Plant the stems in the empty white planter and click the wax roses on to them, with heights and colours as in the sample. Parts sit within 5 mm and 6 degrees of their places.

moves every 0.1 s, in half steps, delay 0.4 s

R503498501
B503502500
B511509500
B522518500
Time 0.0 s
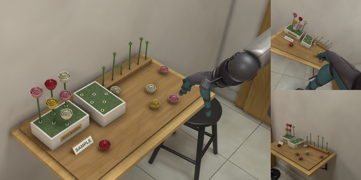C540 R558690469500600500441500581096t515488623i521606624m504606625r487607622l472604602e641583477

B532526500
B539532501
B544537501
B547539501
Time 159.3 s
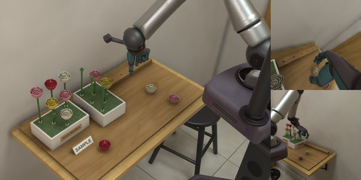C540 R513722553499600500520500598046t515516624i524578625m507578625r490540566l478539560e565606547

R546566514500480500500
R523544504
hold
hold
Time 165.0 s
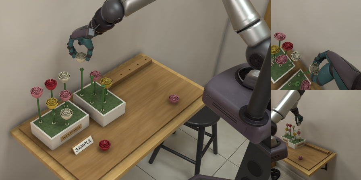C540 R463698533500600500408500540035t515522624i524571625m507572625r490543556l478542551e566607548

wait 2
R505510502
R506522504
R506534504
R506538504e488518509
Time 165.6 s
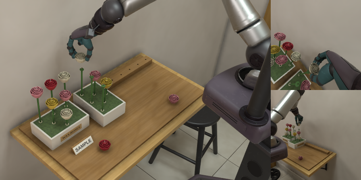C540 R462698533500600500408500540035t515522624i524571625m507572625r490543556l478542551e566607548

R506532504
R505524502
R504514500
R504512499
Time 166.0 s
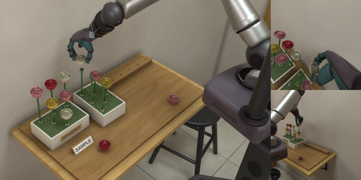C540 R463702534500600500408500540035t515522624i524571625m507572625r490543556l478542551e565608548

R501508497
R499506498
R497504497
R496502495
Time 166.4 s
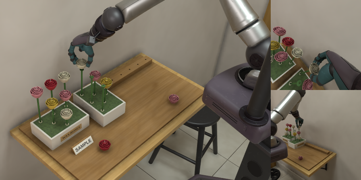C540 R463706534500600500408500540035t515522624i524571625m507572625r490543556l478542551e563610549

hold
hold
hold
hold
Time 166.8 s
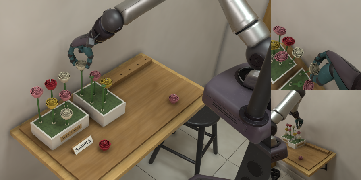C540 R462707534500600500408500540035t515522624i524571625m507572625r490543556l478542551e563611549

hold
Rt500507499i499497499m500497499
Rt500499500i500499500m500499500
Rt500498500i500502500m500502500
Rt500496500i500504500m500504500
Ri500504500m500504500
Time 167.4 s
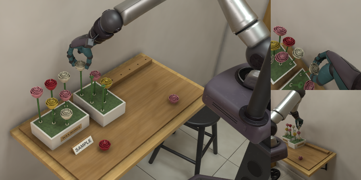C540 R462708534500600500408500540035t515522624i524571625m507572625r490543556l478542551e562611549

hold
Ri500502500r500498504l500498504
Rl500499503
R502488499r500498506l501498505
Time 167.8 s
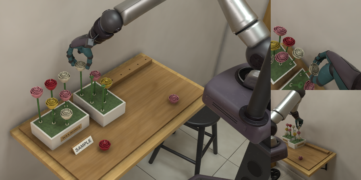C540 R462708534500600500408500540042t515518624i524575625m507575625r490543556l478542551e562611549

R502470499l501500503
R502460499r500500504l500500503
R504466499r500500502l500500502
Rr500500502
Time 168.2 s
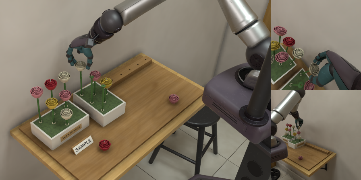C540 R462708534500600500408500540045t515517624i524577625m507577625r490541559l478540554e562611549

R502490499r500500502l500500501
Rl500500501
hold
Rt500512500i500488500m500488500l501499501
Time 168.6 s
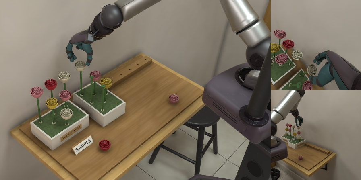C540 R462703533500600500408500540045t515517624i524577625m507577625r490541564l478540558e563610549

hold
Rt500501500i499498500m500499500
Rt501506499i499498499m500498499r500500499l500500499
Rt500503500i500497500m500497500r500499500l500500501
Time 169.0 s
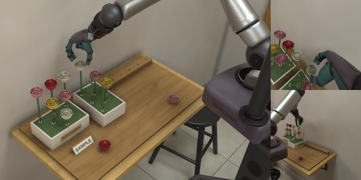C540 R462702533500600500408500540044t515517624i524577625m507576625r490541566l478540559e564609549

Rt500504499i500496499m500496499l500501500
Rt500507498i499495499m499495499r500500498l500501498
Rt500501500i500499500m500499500r500501500l501500500
Rt500505499i500498500m500498500r500500499l500500499
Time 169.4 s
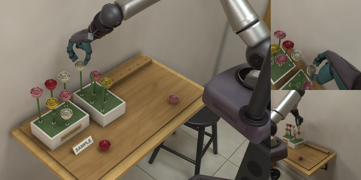C540 R462702533500600500408500540026t515527624i523568625m507568625r490541565l479539559e564609548

Rt500496501i501503501m500502501r500500502l500499501
Rt500502500i500499500m500498500r500500501
Rt500497501i500501500m500501500
Rm500501500
hold
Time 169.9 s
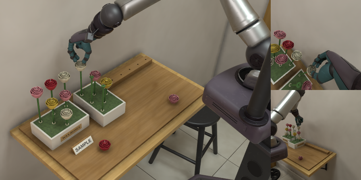C540 R462702533500600500408500540015t515533623i523563625m506563625r490540565l479539558e564609548

hold
R504502500
R504506500
R506512500
R506516500
R508522499
R506524500
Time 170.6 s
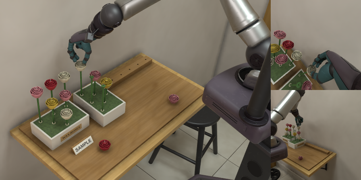C540 R462702533500600500408500540020t515530624i524565625m506565625r490540566l478539559e564609548

R506524500t500501500i500501500
Rt500506499i500499500m500497499r500500499
Rt500508499i500498500m500495499r500500498l501501498
R506516500r500500497
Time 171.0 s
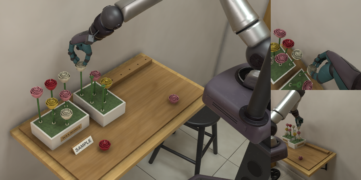C540 R462704534500600500408500540020t515529624i524565625m506565625r490540566l478539559e563610548

R506504500l500501498
R506494500r500501498l500500498
R506492498
hold
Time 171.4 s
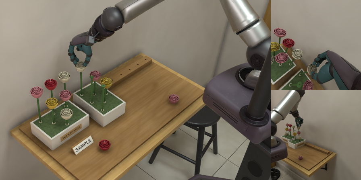C540 R462705534499600500408499540022t515529624i524565625m506568625r490540565l479539559e563610548

Rr500500499
Rr500500498l500501499
Rt500507498i499497499m500495498r499501497l500501498
Rt500505499i500498500m500496499
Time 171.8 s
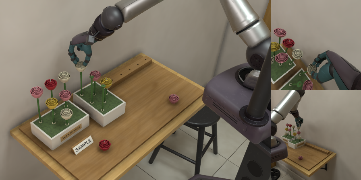C540 R462704534500600500408500540021t515530624i524565625m506567626r490541562l479540556e563609548

Rt500503499i500499500m500497499r500500499
Rt500501500m500498500r500500501l501500501
Ri500501500r500499502
R508500503t500501500m500499500r500499502l500499502
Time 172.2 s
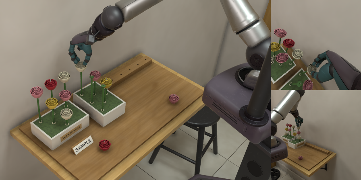C540 R463704533500600500408500540017t515532624i524564625m506565625r490541560l479540555e564609548

R510500505t500501500r500499502l500499502
Rr500500502l500499502
R506500504r500500502
R499500503t500500499l501500501
R492500501r500500501e492514507
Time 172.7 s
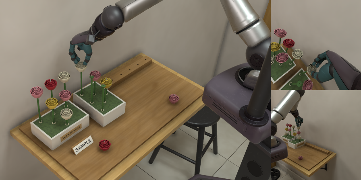C540 R463704534500600500408500540018t515531624i524564625m506565625r490541561l479540556e564609548

R491500499r500500501l500500501
Rt500501500
R499494498t500504500i500498500m500498500
R502490499t501506499m500497499r500500498l501501498
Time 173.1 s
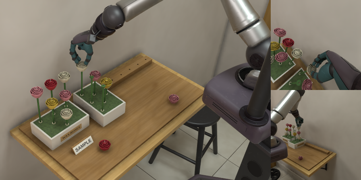C540 R463704534500600500408500540019t515531624i524564625m506565625r490540564l479539557e564609548

R502486499t500505499r500500497
R503480501t500502500m500499500r500500498
R504468500500498500500t500497501i500501500m500501501r500500501l500499501
R511458502500496500500t500490501i500507500m500508501r500500502l500500502
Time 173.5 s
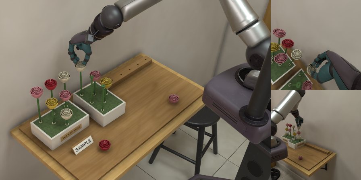C540 R462704534500600500408500540018t515531624i524564625m506564626r490540564l478539558e563610549

R538456504500490500500t500482500i500515500m500515500r500500502l500500502
R568464508500482500500t500485500r500500502l500500502
R599484513500474500500r500500502e587458531
R622504515500466500500e598464537
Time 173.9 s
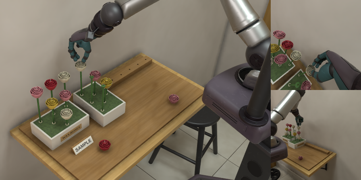C540 R462701534500600500408500540015t515533624i524563625m506563625r490540563l479539557e564609549

R633524517500460500500e605474543
R635536516500456500500
R632542515498452501500
R628546515498452501500
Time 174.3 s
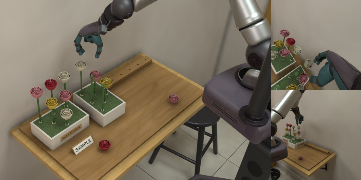C540 R472696536500600500405500530046t515517624i524577625m506577625r490540565l479539559e573604551

R624548516500452500500
R622550515500452500500e608568595
R619552514500450500500e618594604
R617552515498450501500
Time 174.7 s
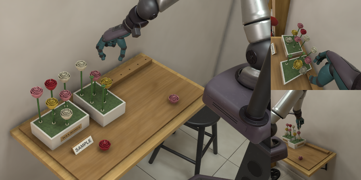C540 R493701538500600500400500507047t515516624i524578625m506578625r490541566l479539559e590600558

R617552515500450500500
R616554513500450500500
R616558513500450500500
R617564515500450500500
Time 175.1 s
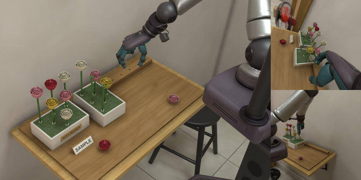C540 R512710541500600500402500480047t515516624i524578625m506578625r490541566l479539559e606608571

R619568514500452500500e626636520
R619572514500454500500
R615578513500458500500
R603580511500464500500
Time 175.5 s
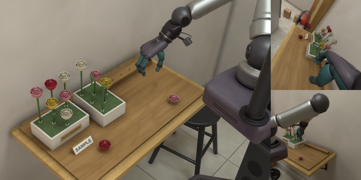C540 R530719544500600500411500455047t515516624i524578625m506578625r490541566l479539559e627627584

R578576506500472500500
R548566503500482500500
R523544499
hold
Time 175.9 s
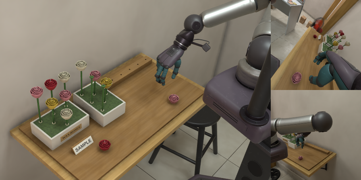C540 R549731546500600500424500435047t515516624i524578625m506578625r490541566l479539559e646647585

hold
R502502499
hold
hold
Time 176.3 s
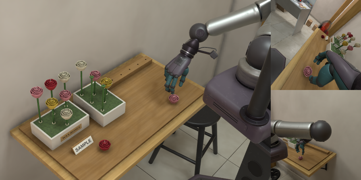C540 R557741547500600500431499428047t515516624i524578625m506578625r490541566l479539559e654656584

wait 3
R499512498e494514502
R497526497e491522505
R497546497e490532508
R499558496
R501558497
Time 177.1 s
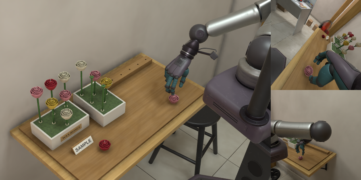C540 R557741547500600500431500427047t515516624i524578625m506578625r490541566l479539559e654657584

R501550497
R501532497
hold
hold
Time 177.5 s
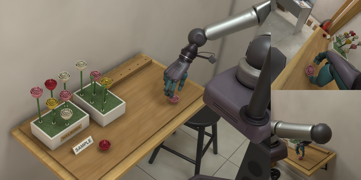C540 R556747547500600500431500427047t515516624i524578625m506578625r490541566l479539559e652661585

hold
hold
Rt500506500i500495500m500495500
hold
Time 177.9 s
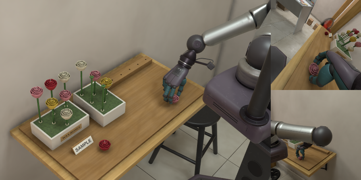C540 R556754547500600500431500427047t515516624i524578625m506578625r490541566l479539559e651664586

Ri500495500m500495500
Rt500499500i500495500m500495500
Rt500501500i500499500m500499500
Rt500507499i499498500m500498499r500500499l500500499
Rt501514497i499497499m500497498r500500497l500500497
